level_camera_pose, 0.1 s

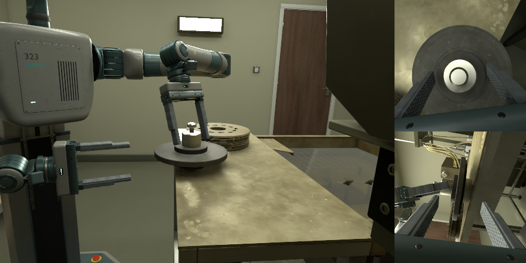R -187 235 654, 92 0 38, 0 100 0, 81. L -12 188 742, 23 94 -26, -76 0 -65, 99. Camera 272, 1 22 98, 100 -2 0
R453559413592500538500600500081 L497547436523594474424500435099

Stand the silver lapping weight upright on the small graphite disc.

L497546436
